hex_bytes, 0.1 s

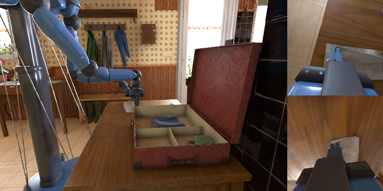R -56 352 1086, 0 100 0, -98 0 -21, 6. L -90 347 1277, 56 83 8, 13 0 -99, 2. Base. Camera 388, -1 24 97, 100 2 0

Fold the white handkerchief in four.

800800800800800800FF0800800800800800800FFF800800800
